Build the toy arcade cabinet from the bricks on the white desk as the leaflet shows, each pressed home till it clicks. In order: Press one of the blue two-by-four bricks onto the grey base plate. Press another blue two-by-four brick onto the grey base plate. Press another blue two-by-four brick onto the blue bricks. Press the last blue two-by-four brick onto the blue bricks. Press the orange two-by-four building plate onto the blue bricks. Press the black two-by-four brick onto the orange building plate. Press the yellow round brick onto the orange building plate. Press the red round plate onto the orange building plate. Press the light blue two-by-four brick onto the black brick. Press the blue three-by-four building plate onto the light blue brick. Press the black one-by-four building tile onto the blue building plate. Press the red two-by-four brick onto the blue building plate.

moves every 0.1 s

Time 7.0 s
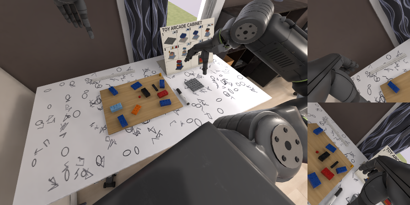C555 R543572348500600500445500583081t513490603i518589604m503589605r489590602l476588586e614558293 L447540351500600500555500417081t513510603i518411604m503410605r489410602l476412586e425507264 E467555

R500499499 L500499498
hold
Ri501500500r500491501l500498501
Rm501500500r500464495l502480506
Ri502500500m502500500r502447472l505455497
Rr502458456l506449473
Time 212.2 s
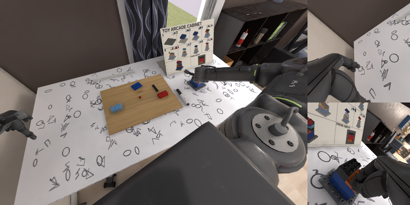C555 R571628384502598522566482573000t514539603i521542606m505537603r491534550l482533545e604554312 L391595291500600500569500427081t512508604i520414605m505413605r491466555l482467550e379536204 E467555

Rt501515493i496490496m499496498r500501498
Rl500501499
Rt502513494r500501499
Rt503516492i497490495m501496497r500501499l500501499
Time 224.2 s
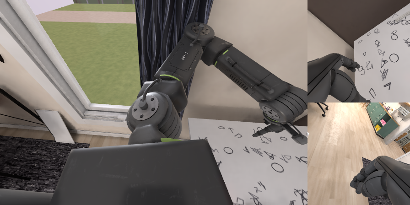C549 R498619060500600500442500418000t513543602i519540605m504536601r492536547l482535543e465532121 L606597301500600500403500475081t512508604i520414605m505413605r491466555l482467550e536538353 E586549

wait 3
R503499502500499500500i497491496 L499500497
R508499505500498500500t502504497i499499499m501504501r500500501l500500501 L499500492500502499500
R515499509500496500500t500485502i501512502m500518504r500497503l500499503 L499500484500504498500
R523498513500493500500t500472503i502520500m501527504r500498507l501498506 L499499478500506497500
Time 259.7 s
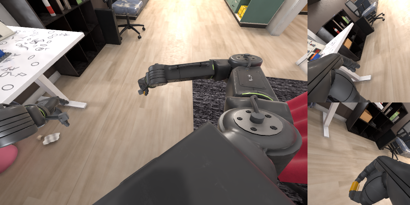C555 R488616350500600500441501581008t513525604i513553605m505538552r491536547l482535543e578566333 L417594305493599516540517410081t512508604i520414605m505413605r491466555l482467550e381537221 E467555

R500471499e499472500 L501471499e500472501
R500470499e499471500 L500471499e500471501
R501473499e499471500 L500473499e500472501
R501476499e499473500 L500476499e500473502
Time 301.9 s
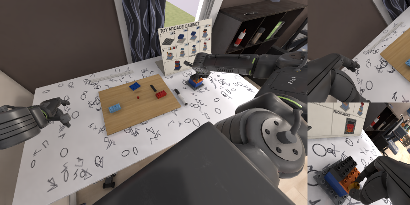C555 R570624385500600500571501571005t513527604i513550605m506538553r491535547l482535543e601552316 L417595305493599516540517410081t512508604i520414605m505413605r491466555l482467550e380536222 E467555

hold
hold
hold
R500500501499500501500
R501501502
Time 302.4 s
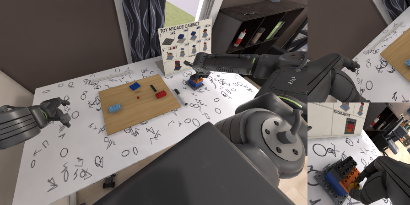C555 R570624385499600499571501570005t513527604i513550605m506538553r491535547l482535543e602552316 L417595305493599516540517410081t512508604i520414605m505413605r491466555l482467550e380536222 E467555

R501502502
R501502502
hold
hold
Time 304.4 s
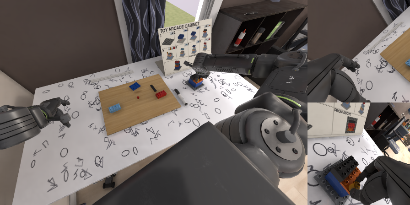C555 R570626386499600499571502571004t513528604i513551605m506538553r491536547l482535543e601552316 L417595305493599516540517410081t512508604i520414605m505413605r491466555l482467550e380536222 E467555

hold
hold
R501500499
R501499499
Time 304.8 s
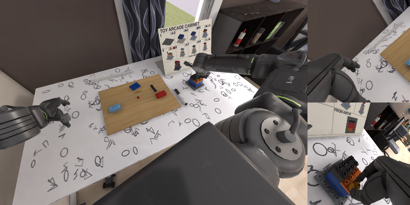C555 R571626386499600499571502571004t513528604i513551605m506538553r491536547l482535543e601552316 L417595305493599516540517410081t512508604i520414605m505413605r491466555l482467550e381536222 E467555

R501498500
hold
hold
hold
hold
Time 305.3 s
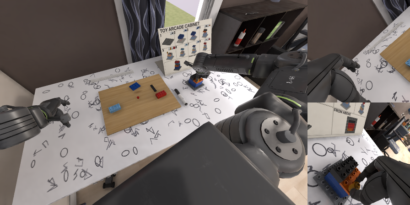C555 R571626386499600499571502571004t513528604i513551605m506538553r491536547l482535543e601552316 L417595305493599516540517410081t512508604i520414605m505413605r491466555l482467550e380536222 E467555

R498498499503500497500
R497498498505500495500
R497498498505500495500
hold
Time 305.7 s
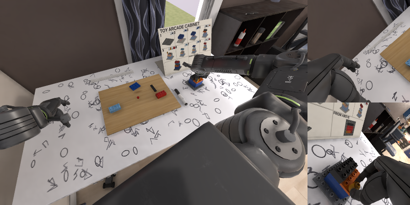C555 R570625386503600503571496570004t513528604i513551605m506538553r491536547l482535543e600552317 L417595305493599516540517410081t512508604i520414605m505413605r491466555l482467550e380536222 E467555

hold
hold
R501500498
R501500497
hold
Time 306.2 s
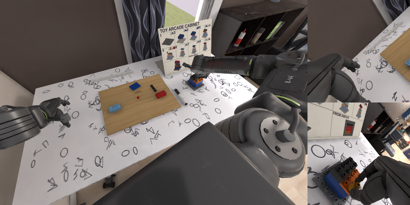C555 R570626385504600503571495570004t513528604i513551605m506538553r491536547l482535543e601552317 L417595305493599516540517410081t512508604i520414605m505413605r491466555l482467550e380536222 E467555

R501500498
hold
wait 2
R499498499
Rt502510497i502489496
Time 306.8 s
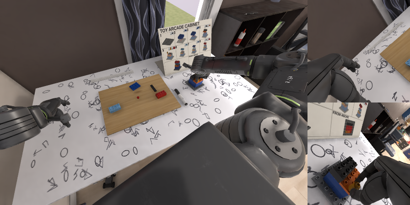C555 R570626385504600503571495570004t513528604i513551605m506538553r491536547l482535543e601552317 L417595305493599516540517410081t512508604i520414605m505413605r491466555l482467550e380536222 E467555

hold
hold
R499499500
R499500500
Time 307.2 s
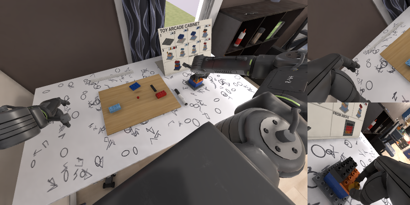C555 R570626386504600503571495570004t513527604i513551605m506538553r491536547l482535543e601552317 L417595305493599516540517410081t512508604i520414605m505413605r491466555l482467550e380536222 E467555

R500500500
hold
hold
hold
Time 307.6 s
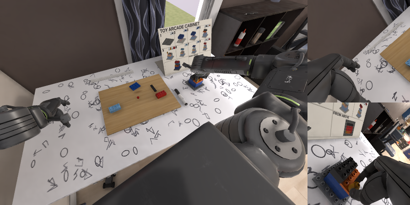C555 R570626386504600503571495570004t513527604i513551605m506538553r491536547l482535543e600552317 L417595305493599516540517410081t512508604i520414605m505413605r491466555l482467550e380536222 E467555

hold
R499500498
hold
hold
hold
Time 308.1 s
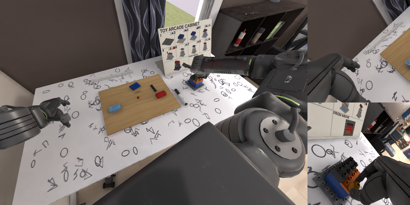C555 R570626386504600503571495570004t513528604i513551605m506538553r491536547l482535543e600552317 L417595305493599516540517410081t512508604i520414605m505413605r491466555l482467550e380536222 E467555

R500500499
R500501499
hold
hold
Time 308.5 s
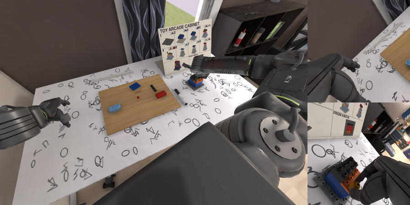C555 R570626386504600503571495570004t513527604i513551605m506538553r491536547l482535543e600552317 L417595305493599516540517410081t512508604i520414605m505413605r491466555l482467550e381536222 E467555

R501500498
R502500498
hold
hold
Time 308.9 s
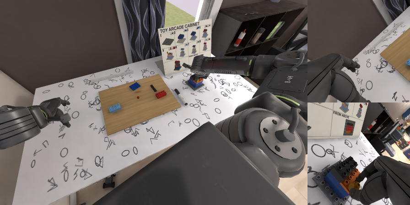C555 R570626385504600504571495570004t514527604i513551605m506538553r491536547l482535543e601552317 L417595305493599516540517410081t512508604i520414605m505413605r491466555l482467550e381536222 E467555

R501500499
Rt500510497
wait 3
R500500499
R500501499
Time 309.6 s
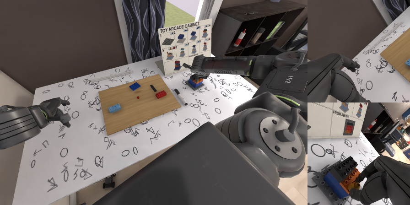C555 R571626385504600503571495570004t513527604i513551605m506538553r491536547l482535543e601552317 L417595305493599516540517410081t512508604i520414605m505413605r491466555l482467550e380536222 E467555

hold
R500502499
hold
hold
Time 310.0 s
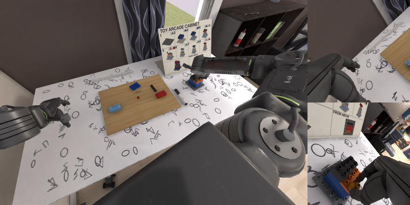C555 R571627386504600503571495570004t513527604i513551605m506538553r491536547l482535543e600552317 L417595305493599516540517410081t512508604i520414605m505413605r491466555l482467550e381536222 E467555

hold
hold
R500501499
R500502500
R500503500
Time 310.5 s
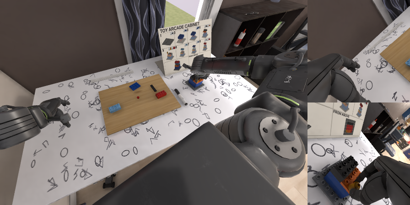C555 R571627386504600503571495570004t513527604i513551605m506538553r491536547l482535543e600552317 L417595305493599516540517410081t512508604i520414605m505413605r491466555l482467550e380536222 E467555

R499503500
hold
hold
R500502499
hold
hold
R500503499
hold
R500504499
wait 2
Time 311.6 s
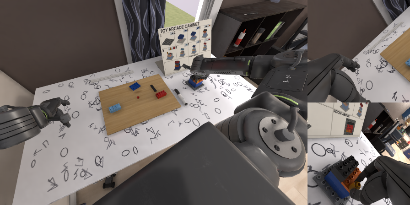C555 R571627386504600504571495570004t513527604i513551605m506538553r491536547l482535543e600552318 L417595305493599516540517410081t512508604i520414605m505413605r491466555l482467550e381536222 E467555

R499503499
R499501499
R499500499
R500499499
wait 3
Rt501505499i501494499
Rt500499500i500499500
Ri500501500
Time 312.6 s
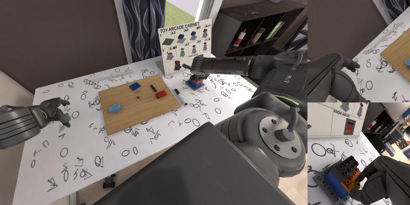C555 R570627386504600503571495570006t513526604i513552605m506538553r491536547l482535543e600552317 L417595305493599516540517410081t512508604i520414605m505413605r491466555l482467550e380536222 E467555

Rt500499500i500501500
Rt500498500i500502500
Rt500497500i500503500
Rt500494500i500508500m500498503r500500501l500500502
Ri499509500m500498506r500498505l500499503
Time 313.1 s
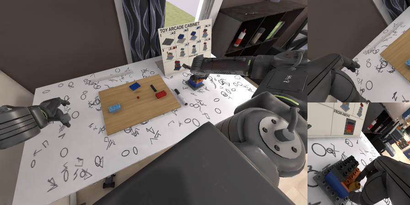C555 R570627386504600503571495570013t513521604i513557605m506537554r491536548l482535544e600552317 L417595305493599516540517410081t512508604i520414605m505413605r491466555l482467550e380536222 E467555

Rt500496500i499509500m500499507r500499504l501498505
Ri500503500m499500505l500499503
Ri500499500m499501504r500500502l500500503
Rl500500502
Rr500500502
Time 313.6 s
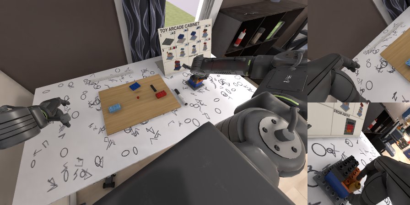C555 R570627386504600503571495570018t513519604i513561605m505537562r491534553l482533549e600552317 L417595305493599516540517410081t512508604i520414605m505413605r491466555l482467550e380536222 E467555

Rr500500502l500500501
hold
Rl501500501
R499498499r500499501
R499494499
R499489499r500500501
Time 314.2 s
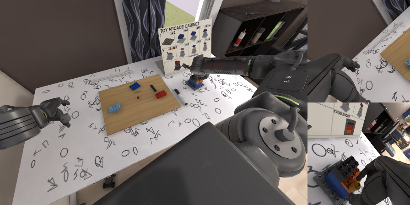C555 R570627386504600503571495570018t513519604i513561605m505537562r491534555l483533550e600552317 L417595305493599516540517410081t512508604i520414605m505413605r491466555l482467550e380536222 E467555

R499480499
R497474498
R493476497500499500500
R488481496500497500500
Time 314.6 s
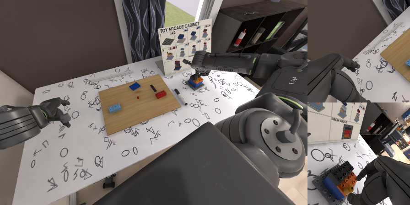C555 R569619385504600503570495571018t513519604i513561605m505537562r492534556l483533550e602552315 L417595305493599516540517410081t512508604i520414605m505413605r491466555l482467550e380536222 E467555

R485487495500495500500
R483489495500494500500
R483490494500494500500e498496503
R475493493499490500500e496495505
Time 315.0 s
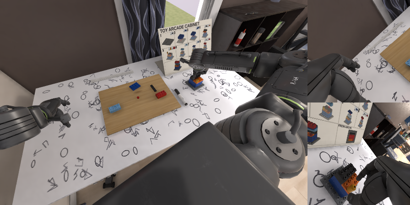C555 R563616384503600504566495575018t513519604i513561605m505537562r492534556l483533550e602552316 L417596305493599516540517410081t512508604i520414605m505413605r491466555l482467550e380536222 E467555

R464497490499485501500
R455501489499480501500e489490513 Le501500501
R453501489499478501500
R455500489499477501500
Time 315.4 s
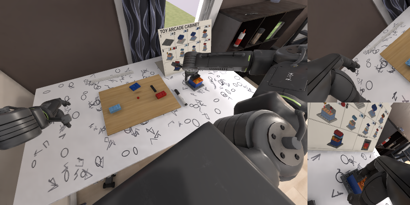C555 R549617381502600503548496588018t513519604i513561605m505537562r492534556l483533550e599550319 L417596305493599516540517410081t512508604i520414605m505413605r491466555l482467550e380536222 E467555

R458501488498477501500e491499509
R458502488498477501500
R457502488498477501500
R454501488498476501500
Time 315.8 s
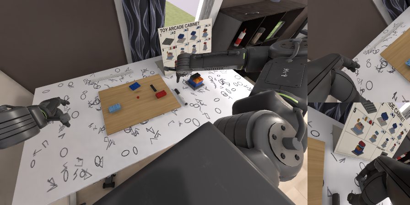C555 R535616377501600501523498597018t513519604i513561605m505537562r492534556l483533550e595548322 L417595305493599516540517410081t512508604i520414605m505413605r491466555l482467550e380536222 E467555

R452501488498476501500
R448502486499477501500
R443501484499479501500
R438502482499485501500
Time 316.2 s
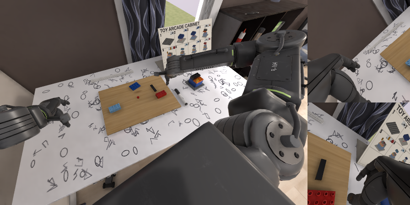C555 R517617372501600500497500600018t513519604i513561605m505537562r491534556l483533550e588546328 L417595305493599516540517410081t512508604i520414605m505413605r491466555l482467550e381536222 E467555

R435504481499491501500
R435506481
R437506482
R442505482e440497521
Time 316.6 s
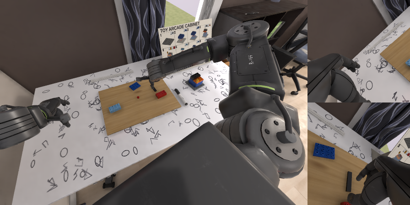C555 R496619367500600499492501600018t513519604i513561605m505537562r491534556l483533550e570544338 L417595305493599516540517410081t512508604i520414605m505413605r491466555l482467550e381536222 E467555

R448504483
R455505485
R462509488e457503507
R471514492
